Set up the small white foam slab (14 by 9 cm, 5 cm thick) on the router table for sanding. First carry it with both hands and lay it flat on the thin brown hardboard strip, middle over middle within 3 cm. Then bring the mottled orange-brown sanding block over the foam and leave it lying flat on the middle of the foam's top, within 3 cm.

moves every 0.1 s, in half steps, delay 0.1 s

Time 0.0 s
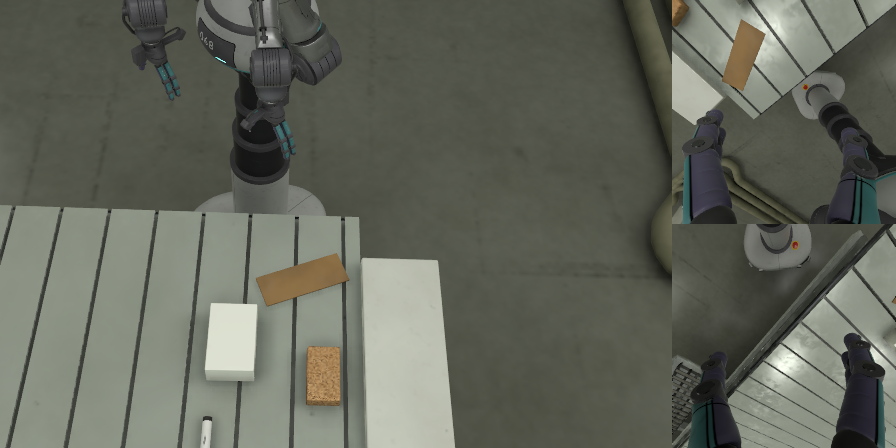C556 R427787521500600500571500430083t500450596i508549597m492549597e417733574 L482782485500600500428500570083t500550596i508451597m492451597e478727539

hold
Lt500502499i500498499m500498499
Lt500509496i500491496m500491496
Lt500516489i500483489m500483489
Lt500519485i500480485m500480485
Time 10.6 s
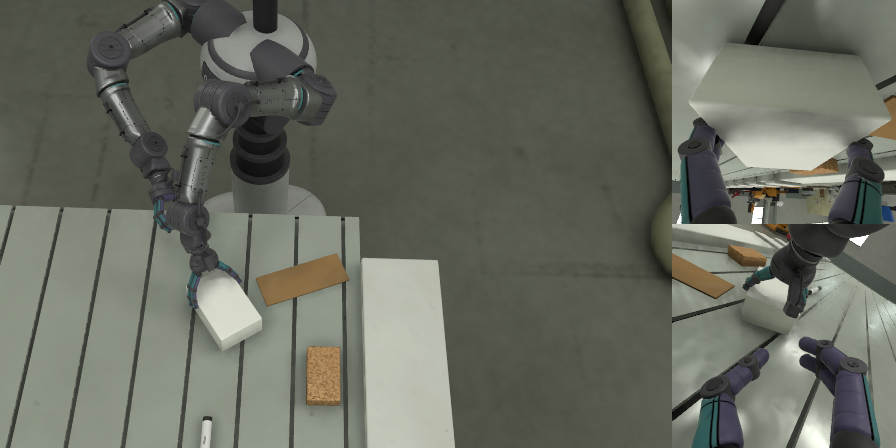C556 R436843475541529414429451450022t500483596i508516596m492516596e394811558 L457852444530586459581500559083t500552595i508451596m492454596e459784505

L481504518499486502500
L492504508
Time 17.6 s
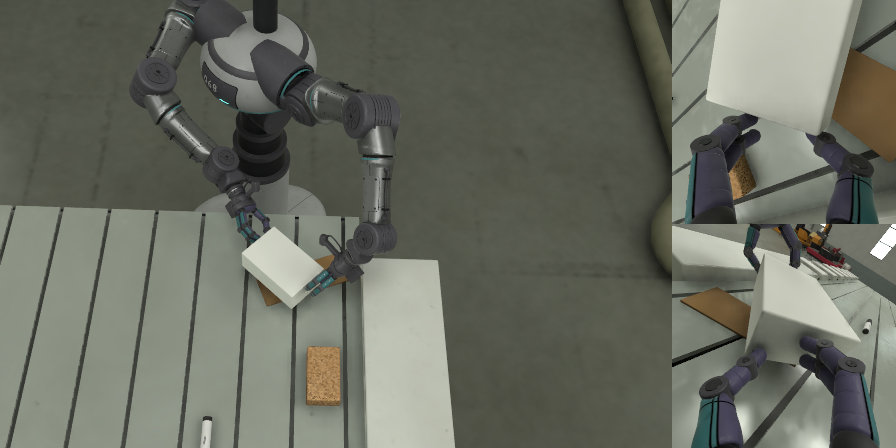C556 R481847475553528420436451440024t500481596i508517597m492516596e419819544 L512846447444582487548545575034t500522596i508476597m492477597e528778497

R540538513500492500500t500499500i500503501e521586511 L536538528501494503500t500503500i500504499e497508492
R526538506t500499501e521568511 L518538519e498514488
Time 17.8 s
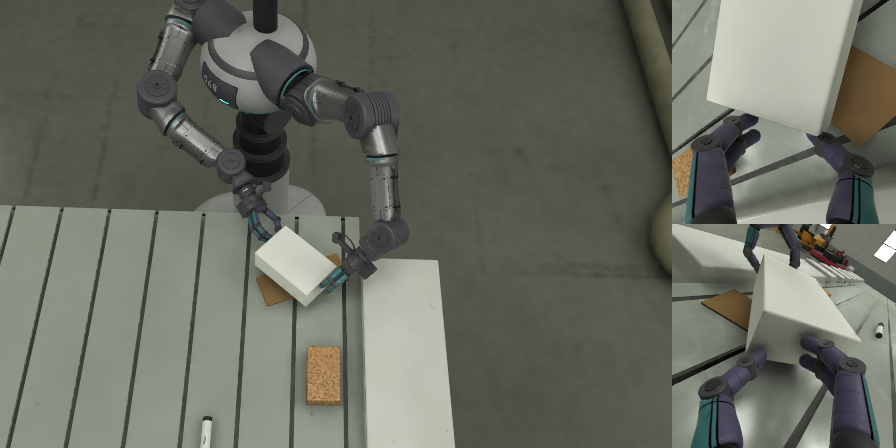C556 R485851476555528422438451439024t500481596i508517597m492516596e420828545 L516850450444582485546545576035t500523596i508476597m492477597e528779496

R516530503e519546510 L506530511502500501500i500504499e500514489
R509516499t500499501i500502501e515522506 L499516508e500508494
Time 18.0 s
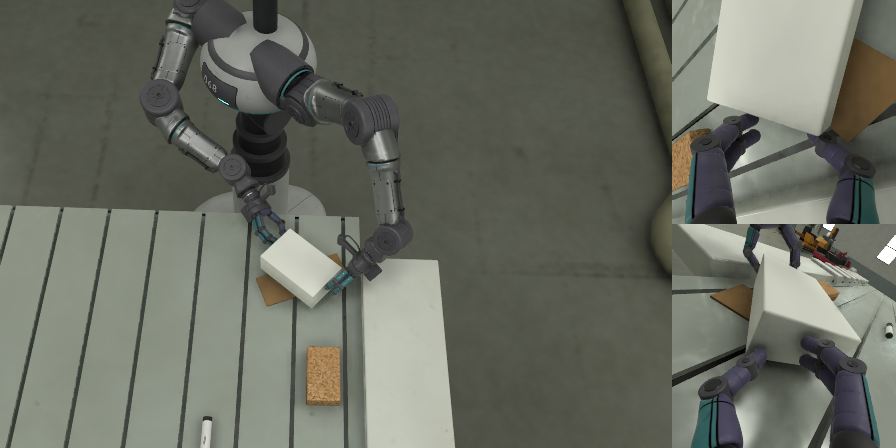C556 R487854477556528422438451438024t500482596i508518597m492516596e421831546 L517853450444582485546545577035t500523596i508476597m492477597e527780496

Rt500500501e511506500 L496506505i500505500
Ri500501501 Lt500503500i500505500
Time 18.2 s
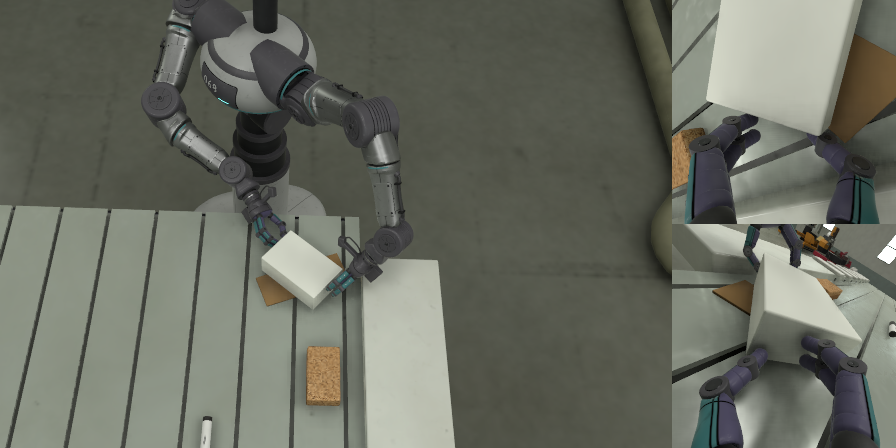C556 R487855477556528422438451438024t500482596i508518597m492516596e422834547 L518854451444582485546545577035t500523596i508476596m492477597e528780495

R506500496 Li500505500
Ri500499500
R503500497 L496500505t500505500i500504500m500498500
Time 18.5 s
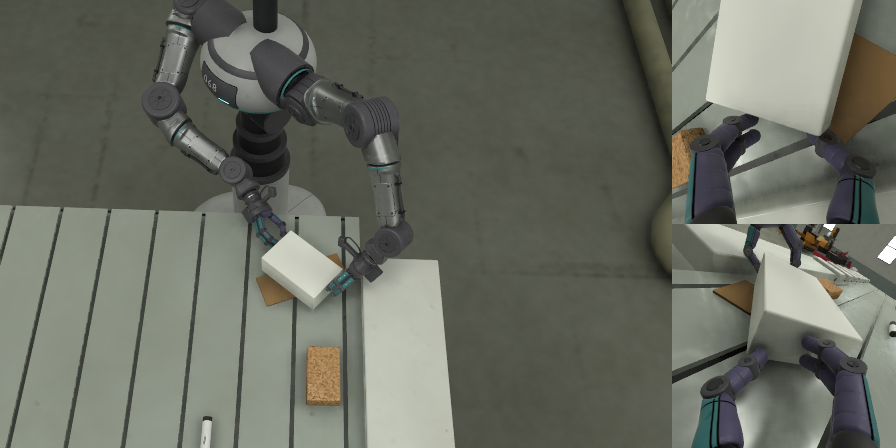C556 R487855477556528422438451438024t500482596i508518597m492516596e422834547 L518854450444582485545545577035t500523596i508476596m492477597e528780495

R495496507 L508494501t500510500i500500501m500494500e493502495
R484492517i500499500 L521484496500502500500t500515500i500495501m500491500e486500492
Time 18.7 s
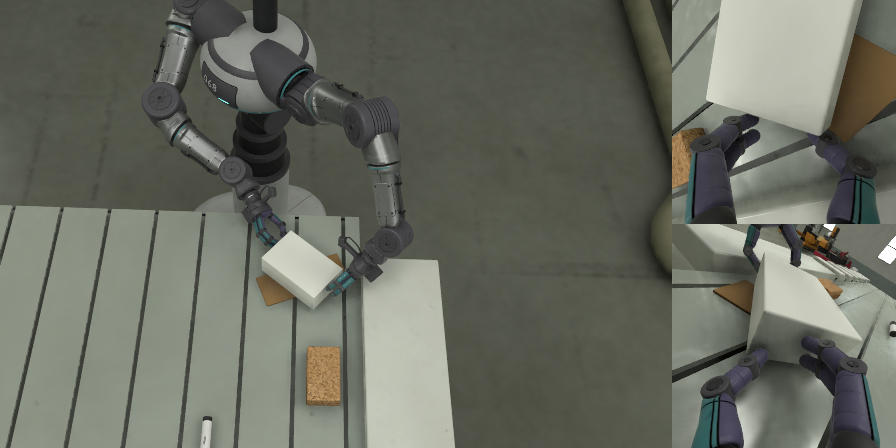C556 R487855477556528422439451438024t500482597i508518597m492516596e422834547 L518854451444581485545545577036t500524596i508477596m492477597e528780495

R470482531t500501499 L528466490493504495500t500512500i500488500m500489500e478490495
R458468543i500499499 L527450492487510490500t500509500i500486500m500489500e471478501
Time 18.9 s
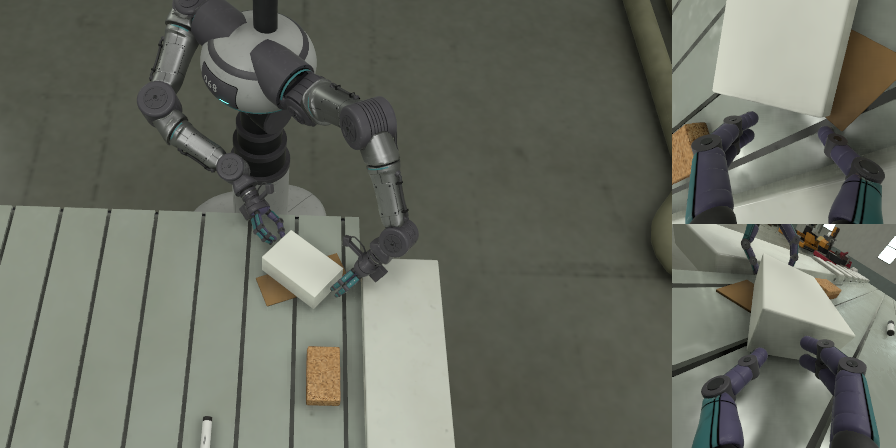C556 R485854480556528422438451438024t500482597i508517597m492516596e419834548 L521852450444582485546545576050t500534596i508474597m492471597e526780494

R449456548 L520444493481514483500t500507500i500486499m500489499e465468507
R445448553 L514444493478516480500t500507500i500489499m500490499e463468510
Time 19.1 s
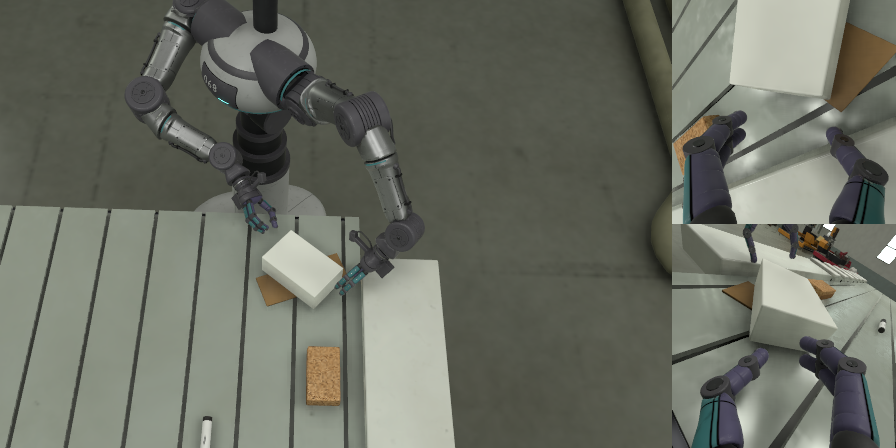C556 R478849486556528422438451438022t500483596i508517597m492516596e409831551 L524844449449584482553548570066t500540596i508463597m492463597e521776495

R440452555 L506452481477518477500e463476506
R437460558 L499462467477518477500i500496500e461488494
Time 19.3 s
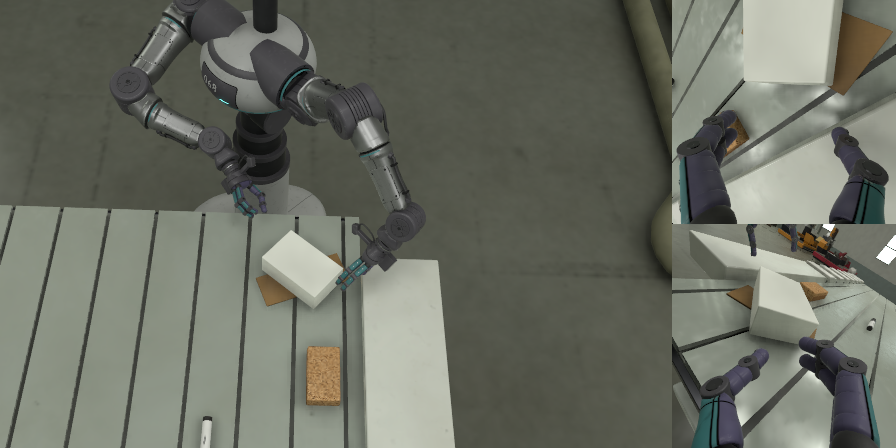C556 R474845490556528422438451438022t500483596i508516596m492516596e405830552 L525840448452585479559549564074t500543596i508459597m492458597e519775495

R434468559 L489478454479518478500m500499500e463502484
R435474557 L484494450480518476500e468510482
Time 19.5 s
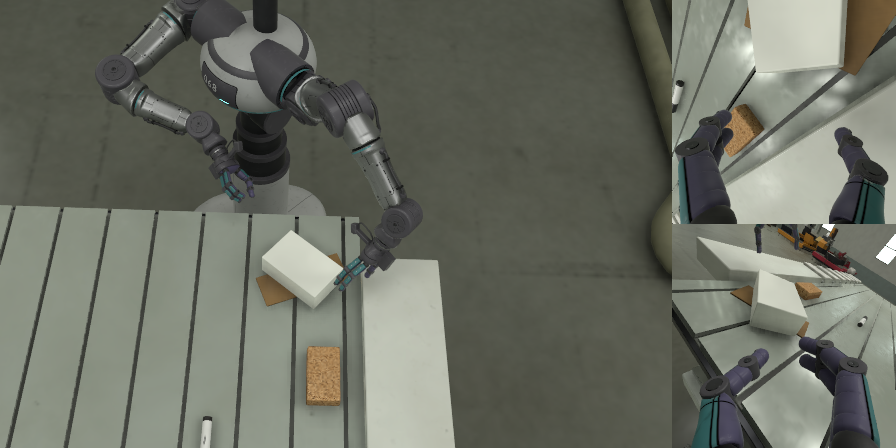C556 R465840498556528422438451438022t500483596i508516596m492516596e393825560 L524837442459588474570548553077t500545596i508456597m492456596e513773494

R441478551 L482504449480520474500
R448480545 L481508448480520474500
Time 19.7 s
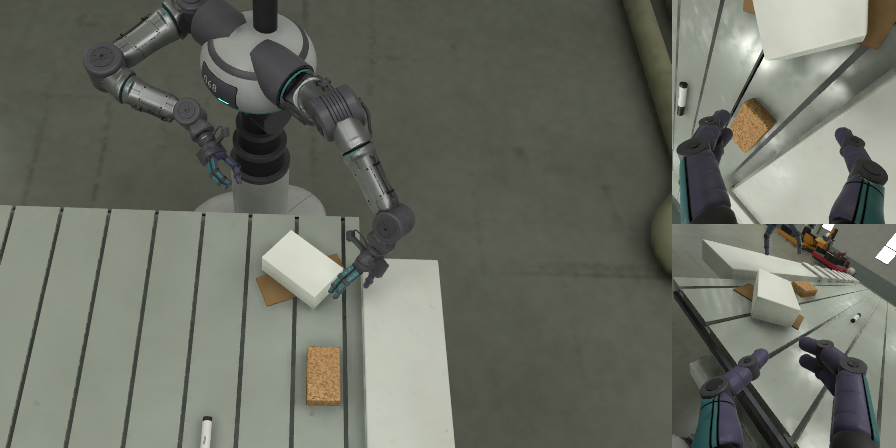C556 R460838503556528422438451438022t500483596i508516596m492516596e390824563 L522837438464589471575546547078t500545596i508456597m492456596e512774493

R458486539 L481514448480520474500
R468490530 L480516450483518473500
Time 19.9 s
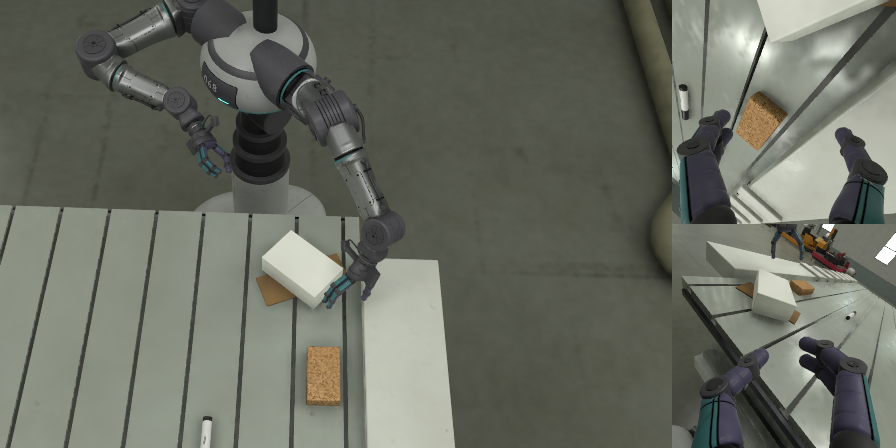C556 R454836509556528422438451438022t500483596i508516596m492516596e383820572 L520838431472589466585540535078t500545596i508456597m492456596e508777490

R482494516 L480516450485518474500
L480514450485520474500
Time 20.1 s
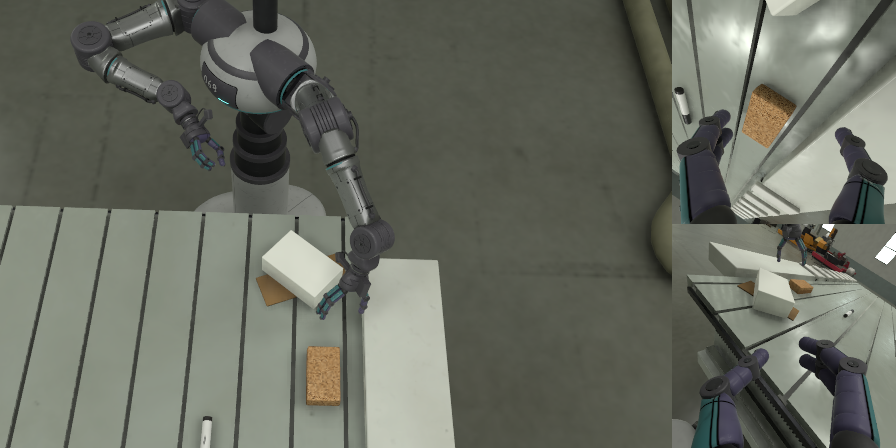C556 R452835511556528422438451438022t500483596i508516596m492516596e382819575 L518840425478590462590533527078t500545596i508456597m492456596e506779488

L482514451486520472500
L480514450486518470500
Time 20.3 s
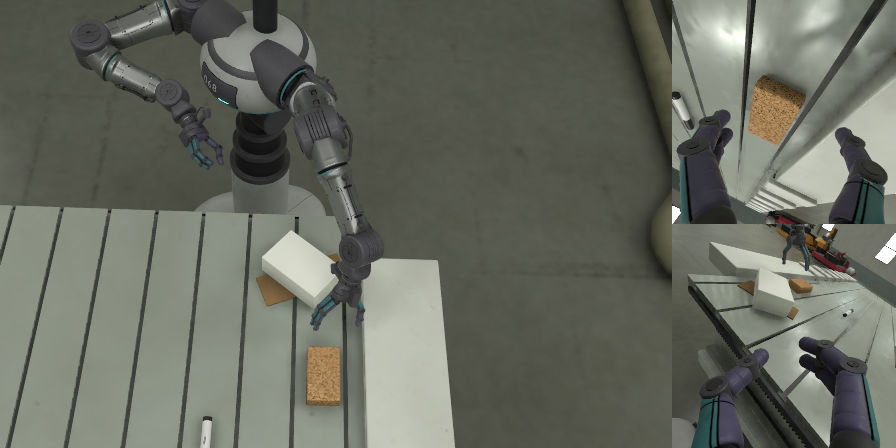C556 R452835511556528422438451438022t500483596i508516596m492516596e382819575 L516842420484590459595525518078t500545596i508456597m492456596e503783486

L480516450486518470500
L481516453488518471500
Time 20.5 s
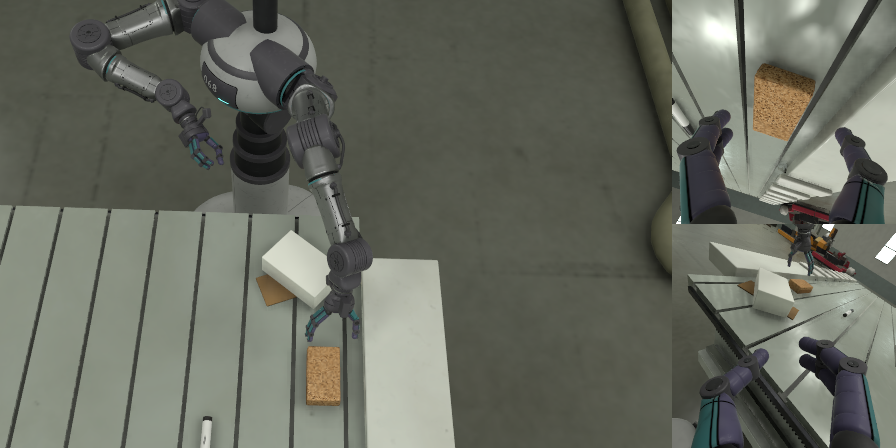C556 R452835511556528422438451438022t500483596i508516596m492516596e382819575 L514843416490589456598518513078t500545596i508456597m492456596e502785485

L483512458491516475500
L486510466493514480500
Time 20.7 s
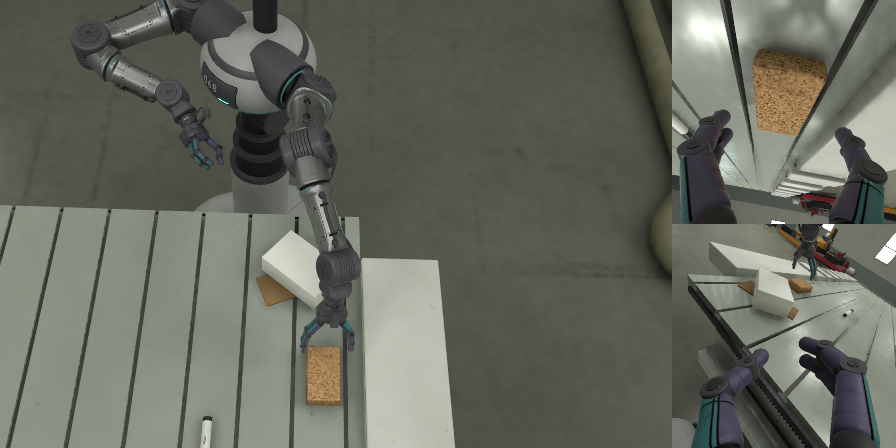C556 R452835511556528422438451438022t500483596i508516596m492516596e382819575 L512845411496588453600508506078t500545596i508456597m492456596e499789483

L491506481497508488500
hold
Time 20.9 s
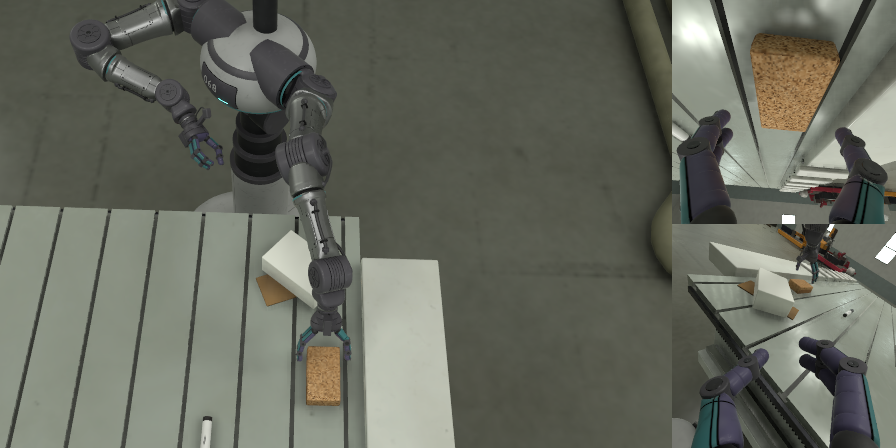C556 R452835511556528422438451438022t500483596i508516596m492516596e382819575 L511846408499587451600501501078t500545596i508456597m492456596e498793481

L500498500
hold
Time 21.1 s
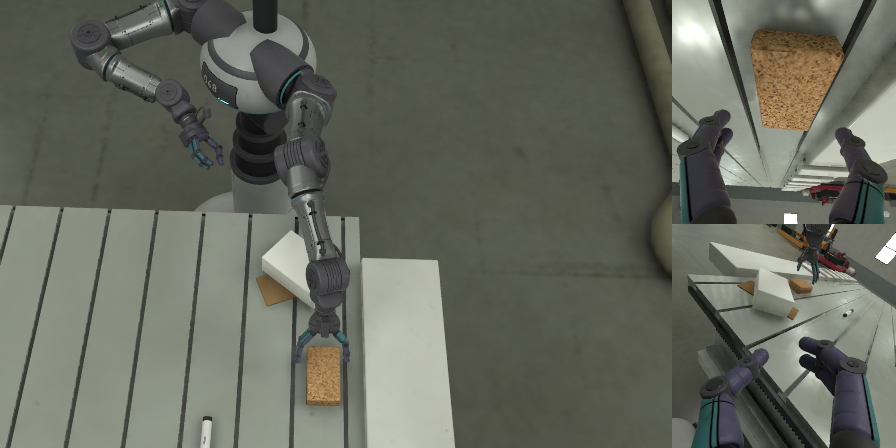C556 R452835511556528422438451438022t500483596i508516596m492516596e382819575 L510846407500587451600500501078t500545596i508456597m492456596e497794481

L502502501
L503516499
L504530500498498499500
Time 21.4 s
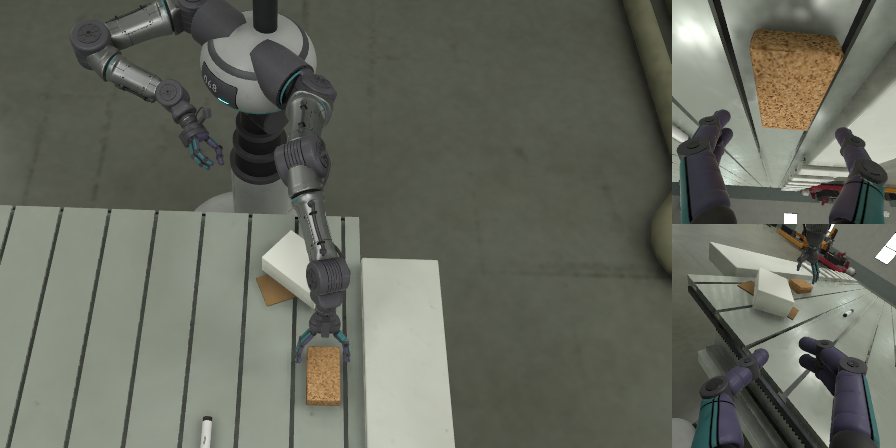C556 R452835511556528422438451438022t500483596i508516596m492516596e382819575 L510846407500587451600500501078t500545596i508456597m492456596e497794481

L505538498
L503540499
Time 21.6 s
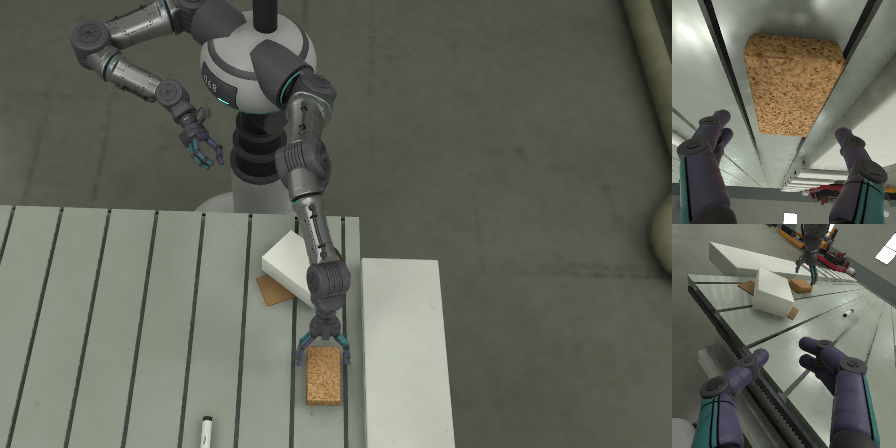C556 R452835511556528422438451438022t500483596i508516596m492516596e382819575 L511849407500587450600500501078t500545596i508456597m492456596e497796480

L503534499
L504526500
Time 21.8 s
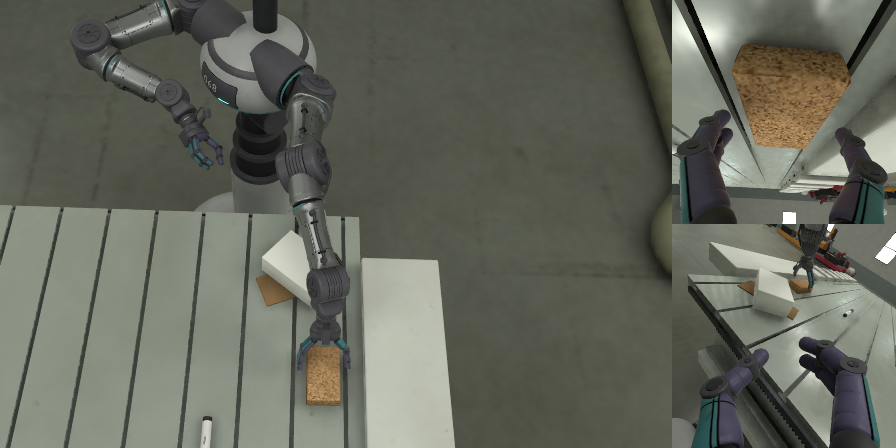C556 R452835511556528422438451438022t500483596i508516596m492516596e382819575 L511854407501587450600500501078t500545596i508456597m492456596e498798479

hold
L500502500
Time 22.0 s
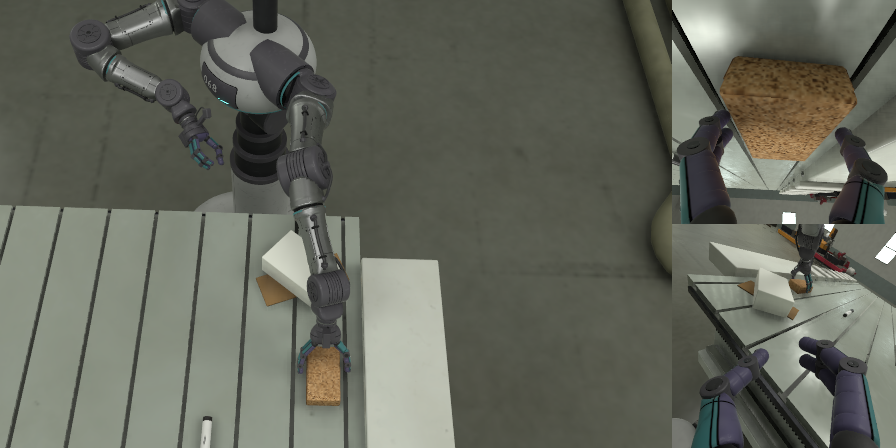C556 R452835511556528422438451438022t500483596i508516596m492516596e382819575 L512857407501587450600500502078t500545596i508456597m492456596e498800479

hold
L500500500
hold
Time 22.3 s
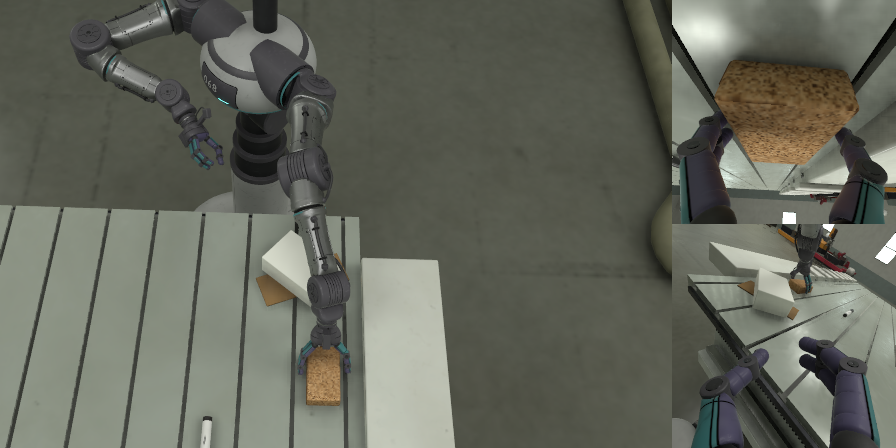C556 R452835511556528422438451438022t500483596i508516596m492516596e382819575 L512857407501587450600500501078t500545596i508456597m492456596e498800479

Lt500497500i500502500m500503500
Lt500493500i500505500m500506500
Lt500491500i500508500m500509500
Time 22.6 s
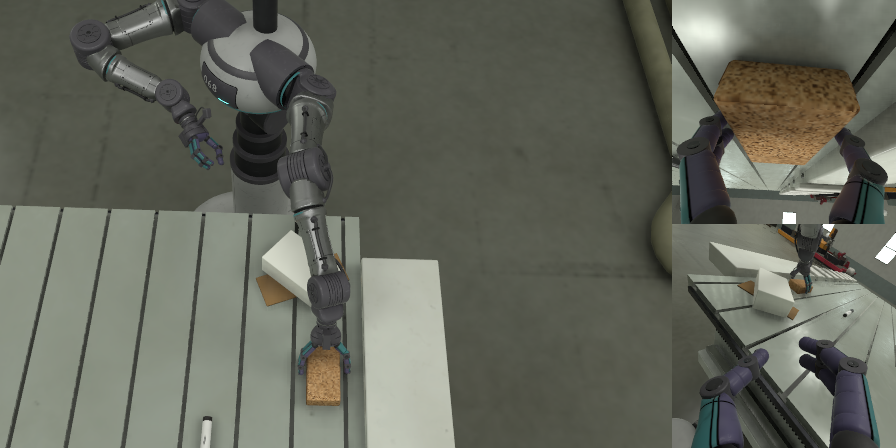C556 R452835511556528422438451438022t500483596i508516596m492516596e382819575 L512857407501587450600500501075t500543596i508457597m492458596e499801479

Lt500490500i500510500m500510500
Lt500492500i500511500m500511500
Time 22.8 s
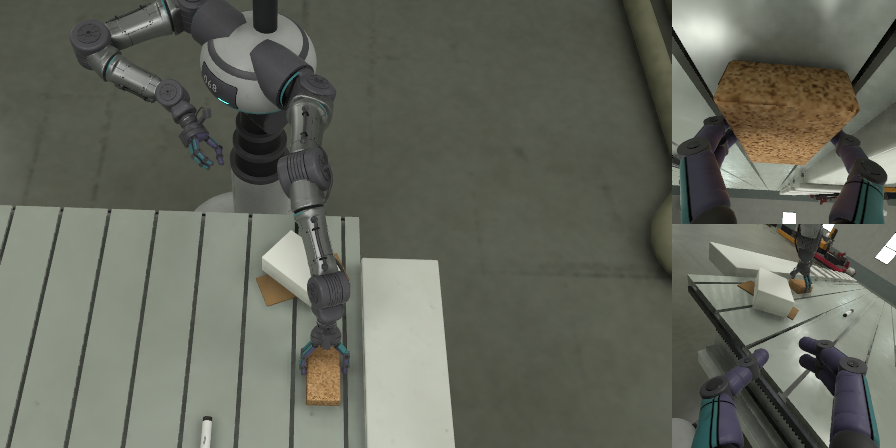C556 R452835511556528422438451438022t500483596i508516596m492516596e382819575 L512857407501587450600500501064t500537596i508462597m492463596e499801479

Lt500497501i500511500m500503501
Lt500499501i500503500m500505500
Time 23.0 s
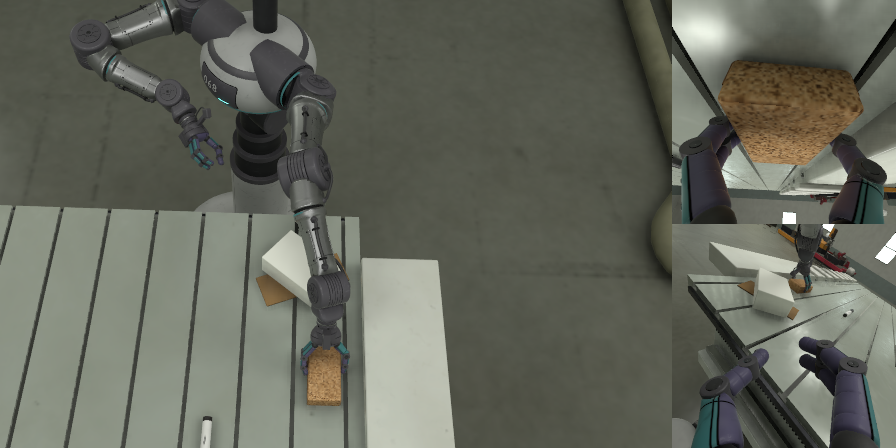C556 R452835511556528422438451438022t500483596i508516596m492516596e382819575 L512857407501587450600500501059t500536596i508466597m492466596e499801479

Lt500485501i500510500m500513500
Lt500472497i500518499m500521498
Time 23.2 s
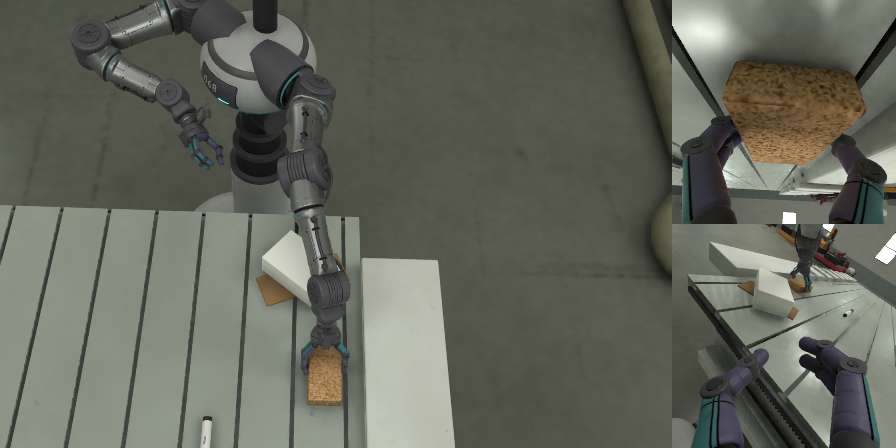C556 R452835511556528422438451438022t500483596i508516596m492516596e382819575 L512857407501587450600500501059t500537596i508467597m492467597e498801479

Lt500470495i500521498m500522497
Lt500469493i500524496m500526495
Li500525496
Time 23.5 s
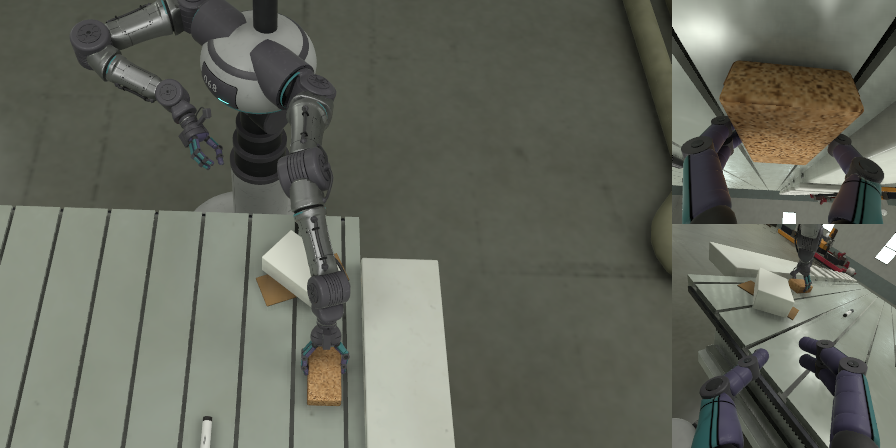C556 R452835511556528422438451438022t500483596i508516596m492516596e382819575 L512857407501587450600500501056t500535597i508467597m492467597e499801479

L500498500
L500488500t500471494
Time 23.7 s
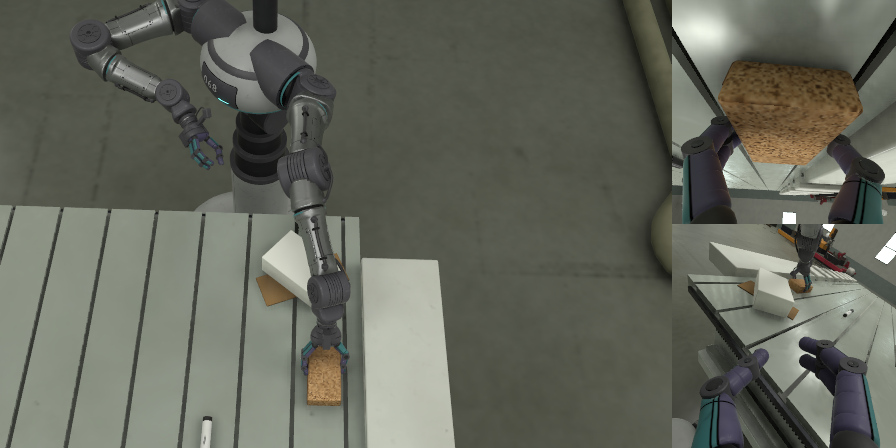C556 R452835511556528422438451438022t500483596i508516596m492516596e382819575 L512857407501587450600500501056t500534596i508467597m492467597e499801479

L499474502
L500460506
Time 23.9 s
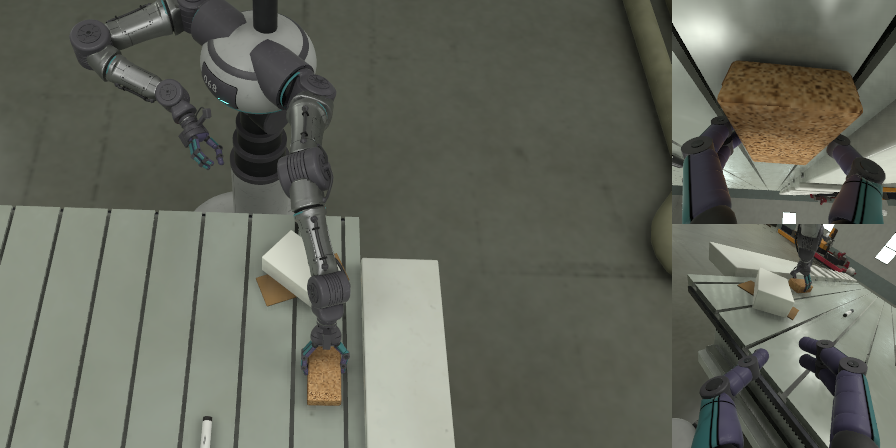C556 R452835511556528422438451438022t500483596i508516596m492516596e382819575 L512856407501587450600500501056t500534596i508467597m492467597e499800479

L498450510
L496450514
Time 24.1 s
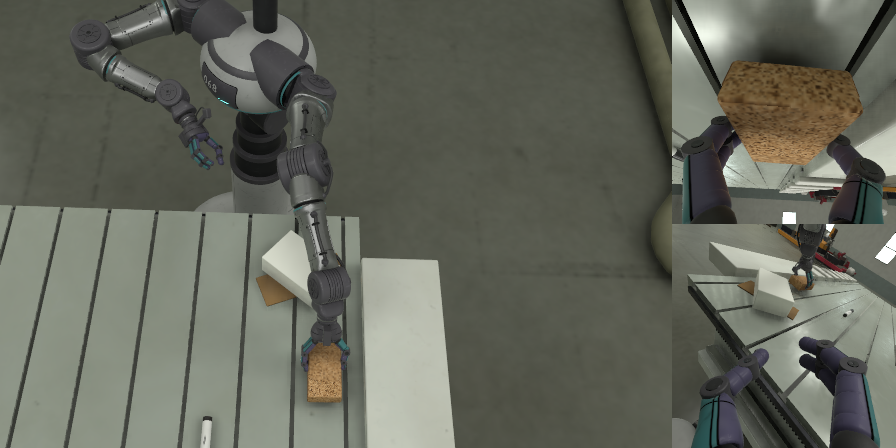C556 R452835511556528422438451438022t500483596i508516596m492516596e382819575 L512852407501587450600500501056t500534596i508467597m492467597e498797480

L496454516
L497472512
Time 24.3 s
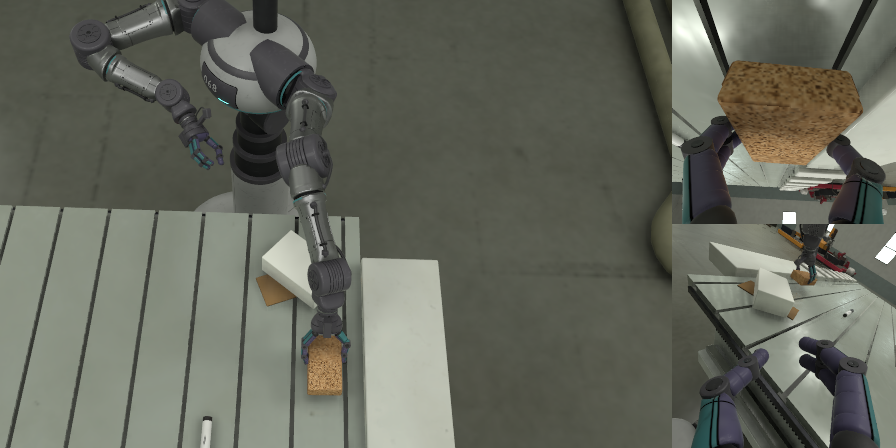C556 R452835511556528422438451438022t500483596i508516596m492516596e382819575 L511847408501587450600500501056t500534596i508467597m492467597e497793481

hold
hold
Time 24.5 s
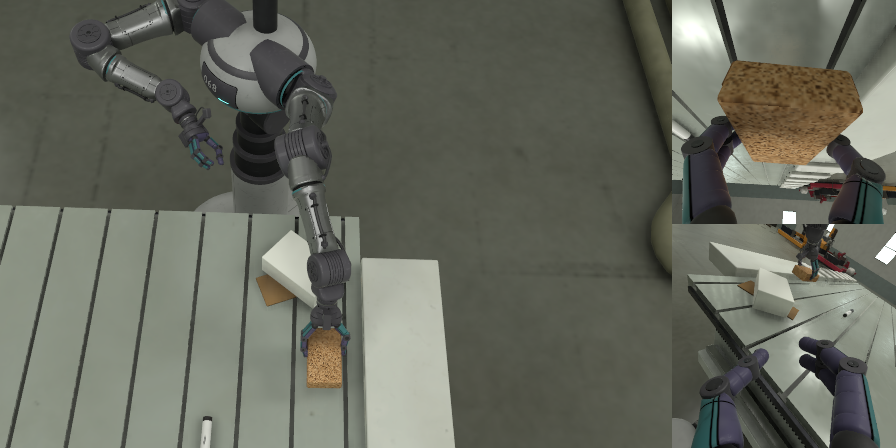C556 R452835511556528422438451438022t500483596i508516596m492516596e382819575 L511843410501587450600500501056t500534596i508467597m492467597e497789483

hold
L494488519502490501500
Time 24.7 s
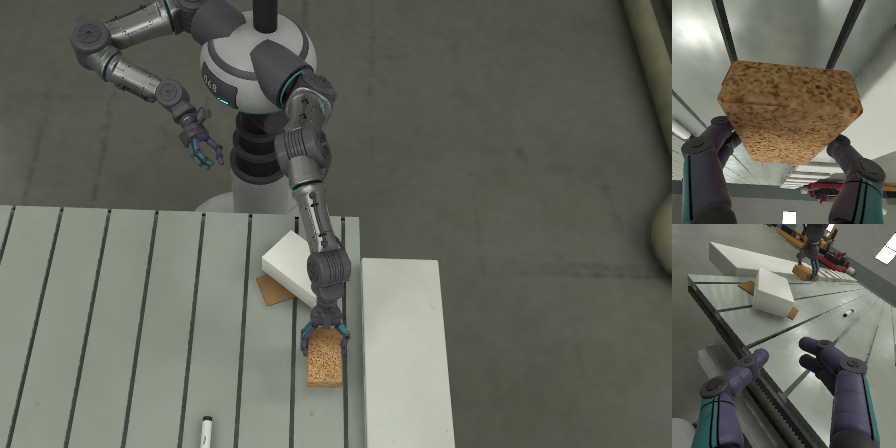C556 R452835511556528422438451438022t500483596i508516596m492516596e382819575 L511843410501587450600500501056t500534596i508467597m492467597e497789483

L488476538504478502500e458462523
L482472558504470502500
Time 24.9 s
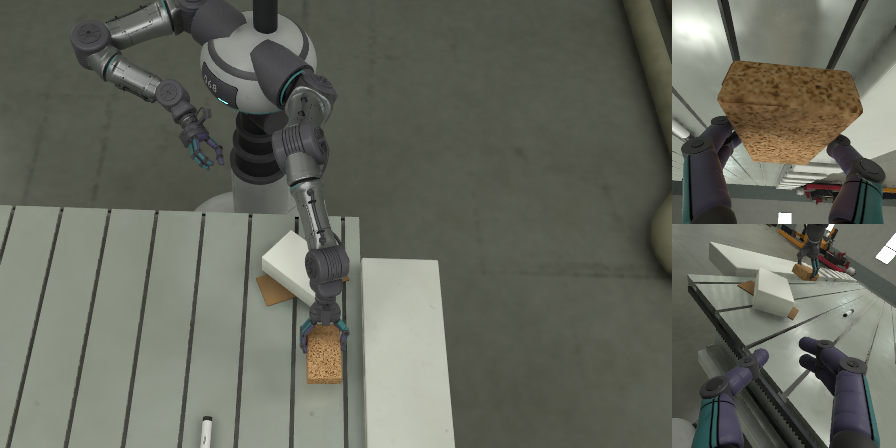C556 R452835511556528422438451438022t500483596i508516596m492516596e382819575 L510841414504587451600500509056t500534596i508467597m492467597e493785485

L478478569504466502500
L478486573502462501500
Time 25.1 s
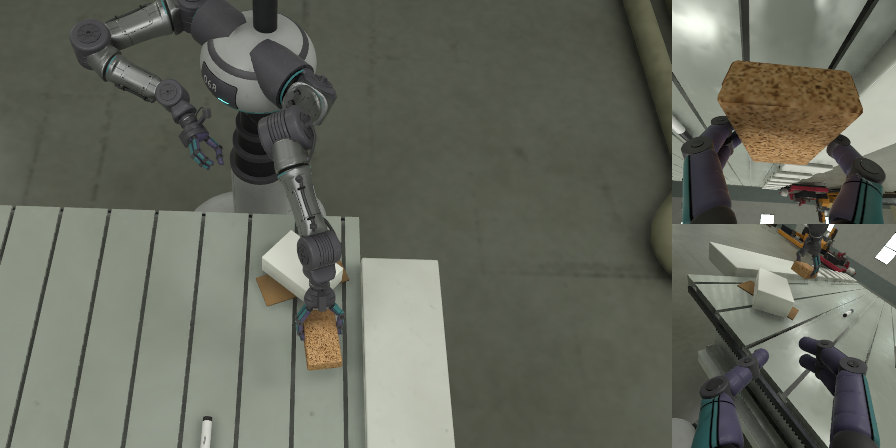C556 R452835511556528422438451438022t500483596i508516596m492516596e382819575 L508839419508588453598501518056t500534596i508467597m492467597e490782487

L479490576503462499500
L478496578503462499500
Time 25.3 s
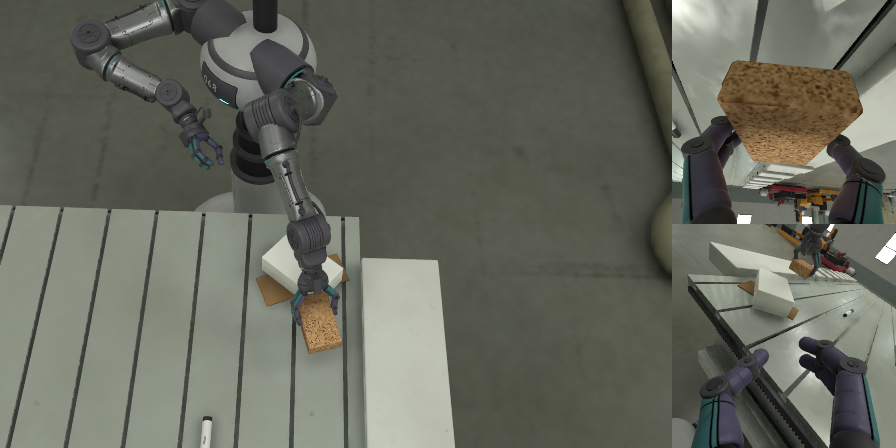C556 R452835511556528422438451438022t500483596i508516596m492516596e382819575 L506838429516588456594500535056t500534596i508467597m492467597e479777495

L478498578500462500500
L477500575498464499500e430502553
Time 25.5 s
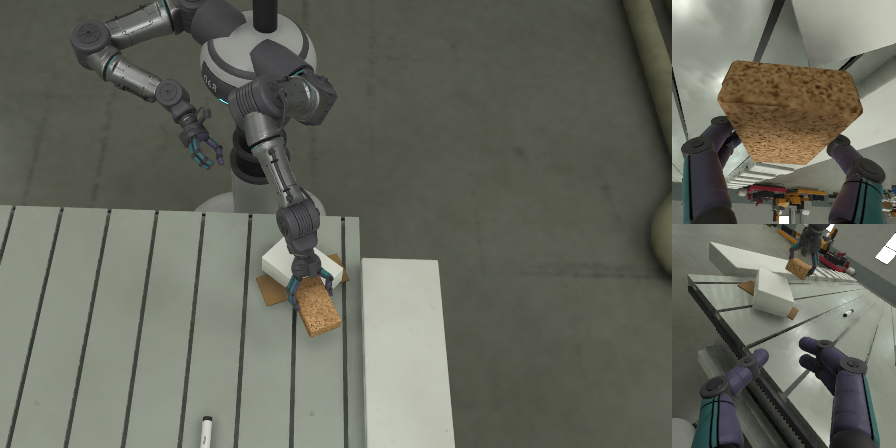C556 R452835511556528422438451438022t500483596i508516596m492516596e382819575 L504838436521588458589500545056t500534596i508467597m492467597e476776498

L477500575499464497500
L477504575499464497500
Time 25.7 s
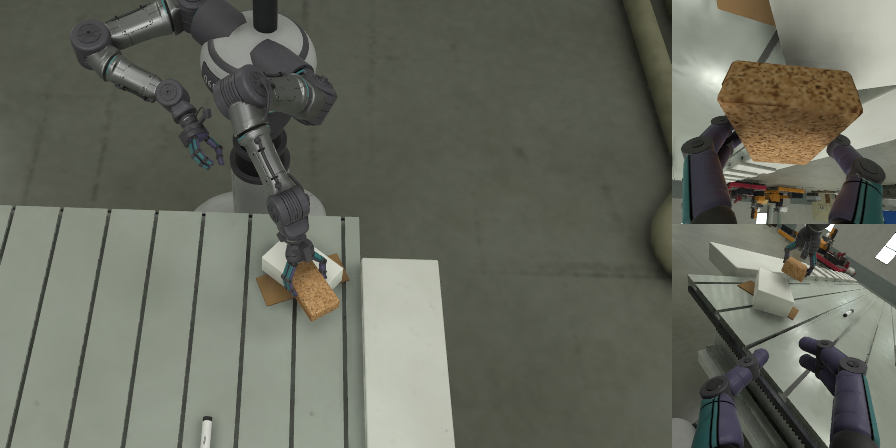C556 R452835511556528422438451438022t500483596i508516596m492516596e382819575 L501838446529588461581500559056t500534596i508467597m492467597e465776507

R500498500 L478508573496464498500
L481514566496468498500e460512548
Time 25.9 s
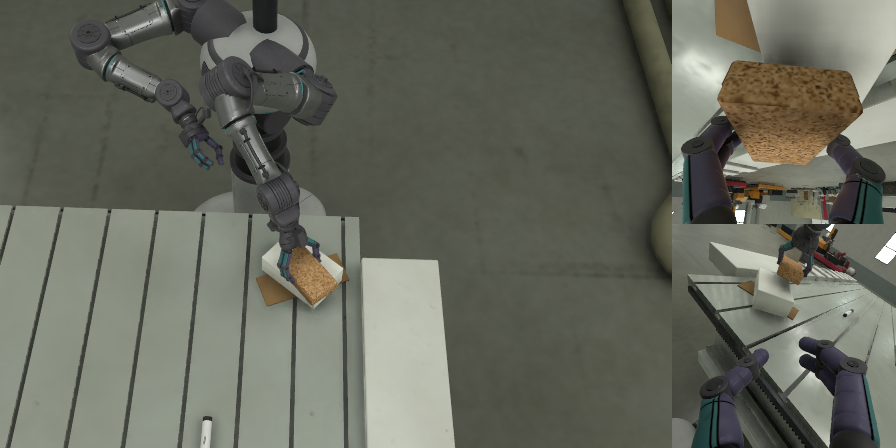C556 R452835511556528422438451438022t500483596i508516596m492516596e382819575 L499838454534587464572501570056t500534596i508467597m492467597e459778513

L484520554498476499500e476506537
L490522533498486499500e490502519
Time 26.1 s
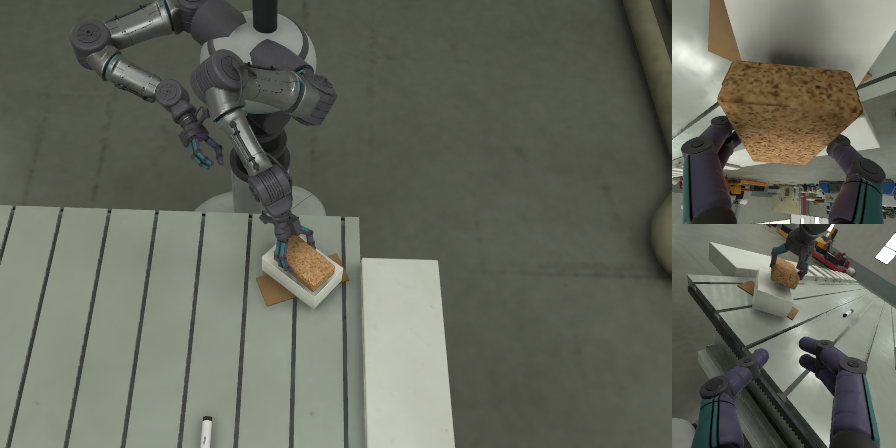C556 R452835511556528422438451438022t500483596i508516596m492516596e382819575 L498840459537586466566501575056t500534596i508467597m492467597e457779515

L495522517e498500504
Le501498498
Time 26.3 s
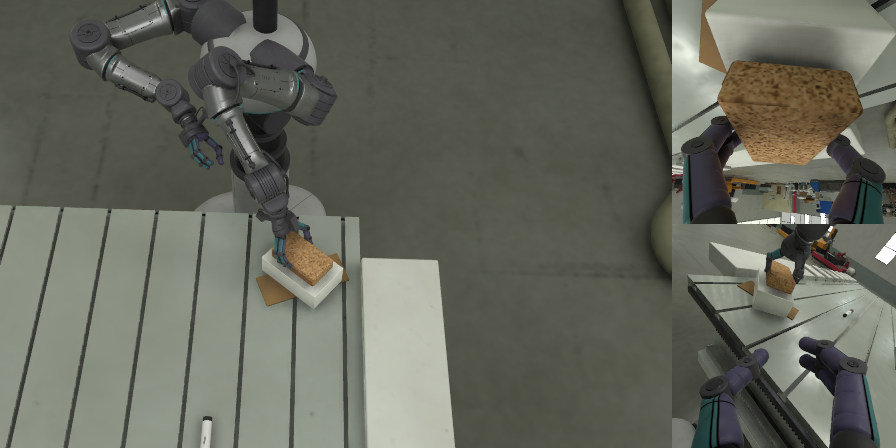C556 R452835511556528422438451438022t500483596i508516596m492516596e382819575 L497842462539586467563501578056t500534596i508467597m492467597e456779518

L501504503
hold
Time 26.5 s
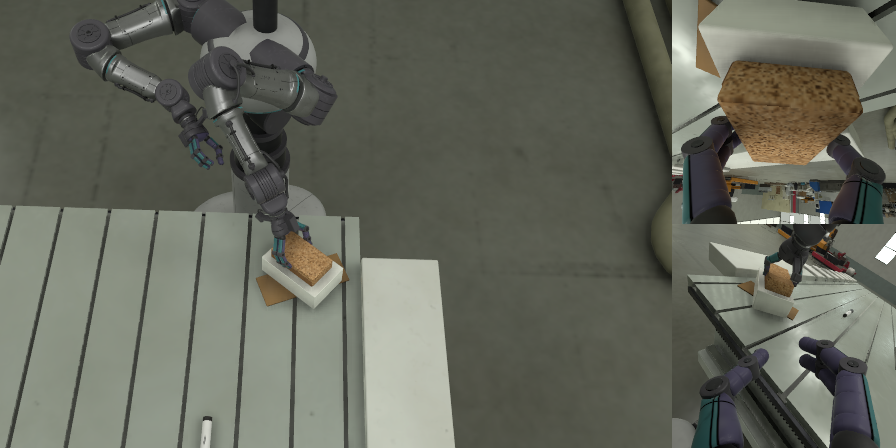C556 R452835511556528422438451438022t500483596i508516596m492516596e382819575 L497843462539586467563501578056t500534596i508467597m492467597e456779518

hold
Lt500478497i500519498m500520498
L500498500t500492500i500507500m500507500e504496500
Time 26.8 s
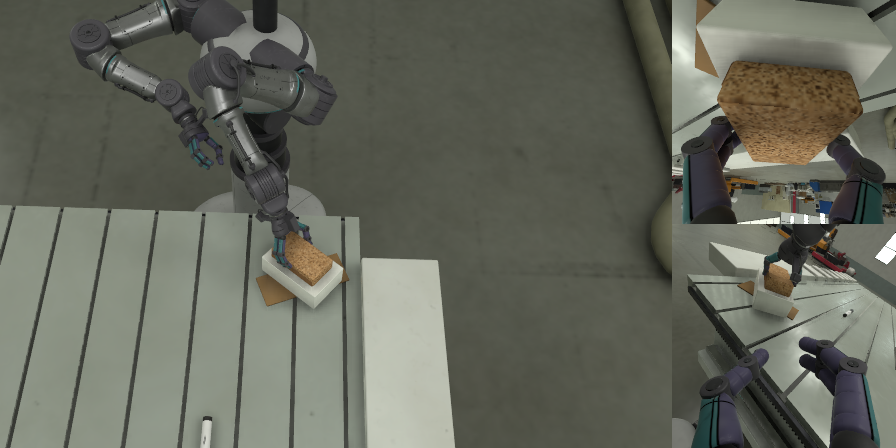C556 R452835511556528422438451438022t500483596i508516596m492516596e382819575 L497844462539586467563501578056t500534596i508467597m492467597e456779518

Lt500501500i500499500m500499500e506494500
hold
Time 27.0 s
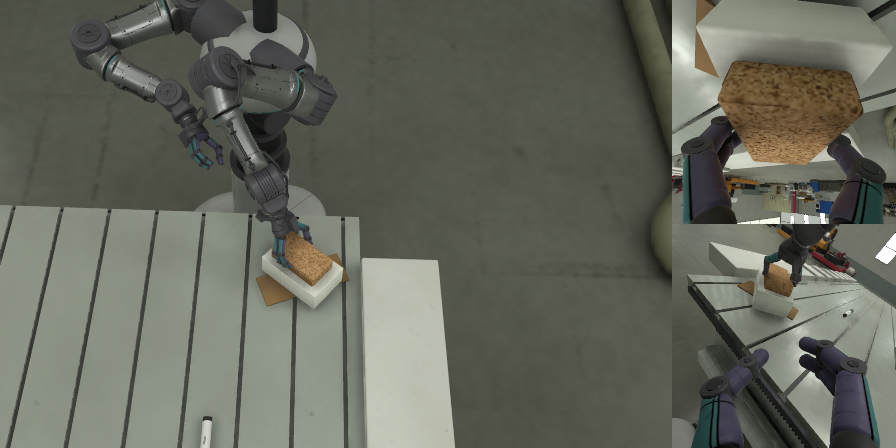C556 R452835511556528422438451438022t500483596i508516596m492516596e382819575 L497844462539586467563501577057t500535596i508467597m492467597e456778518

Li500499500m500499500
Lt500501500
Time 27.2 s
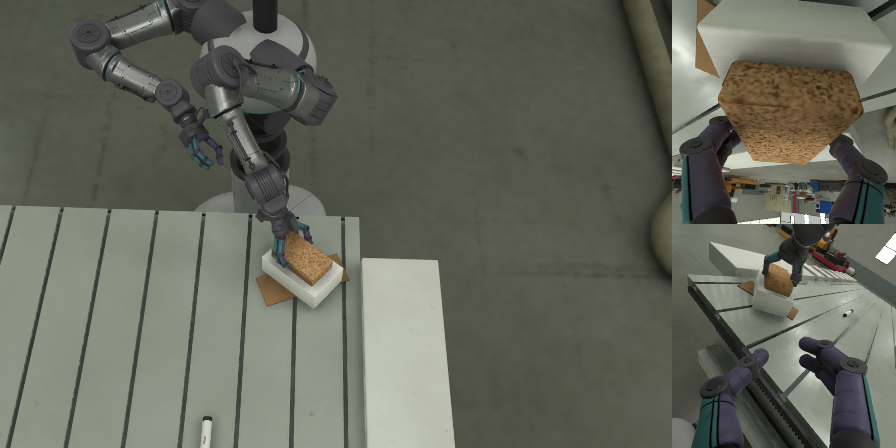C556 R452835511556528422438451438022t500483596i508516596m492516596e382819575 L497843462539586467563501577061t500537596i508465597m492465597e457778518

Lt500502500i500497500m500497500
L500498500t500507500i500494500m500494500
L496486505t500508500i500491500m500491500e502492510
L489472511t500509500i500489500m500490500e508478523
